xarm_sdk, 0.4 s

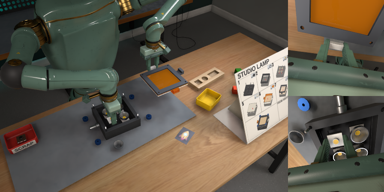R 499 -139 64, 0 0 -100, -98 20 0, 33. L 392 177 113, 0 0 -100, -17 -99 0, 31. Base. Camera 1107 -466 828, -56 46 -69, 64 77 -1
right.set_servo_cartesian([499.0, -138.6, 64.3, 179.8, -0.3, -101.5])
right.set_gripper_position(255)
left.set_servo_cartesian([392.1, 176.9, 112.7, 179.8, -0.1, -9.8])
left.set_gripper_position(243)
base.move(0.0, 0.0, 0.0)

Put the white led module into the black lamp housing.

right.set_servo_cartesian([498.8, -138.4, 42.5, 180.0, -0.1, -101.4])
right.set_gripper_position(179)
left.set_servo_cartesian([392.1, 176.7, 114.1, 179.8, -0.7, -9.8])
left.set_gripper_position(164)
